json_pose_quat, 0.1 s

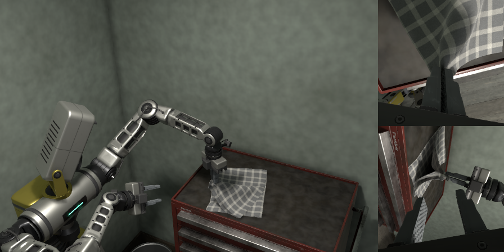R 315 210 1143, 32 88 -34, -31 43 85, 40. L 439 441 1089, 1 2 -100, 87 -48 0, 3. Camera 1049 -747 2138, -44 74 -51, 87 49 -5
{"right": {"position": [0.315, 0.210, 1.143], "rotation": [0.224, -0.042, 0.817, 0.530], "gripper": 0.040}, "left": {"position": [0.439, 0.441, 1.089], "rotation": [0.006, -0.862, -0.508, -0.011], "gripper": 0.003}}

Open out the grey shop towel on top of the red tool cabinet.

{"right": {"position": [0.319, 0.220, 1.143], "rotation": [0.182, 0.007, 0.802, 0.569], "gripper": 0.037}, "left": {"position": [0.418, 0.421, 1.112], "rotation": [0.016, -0.848, -0.530, -0.026]}}
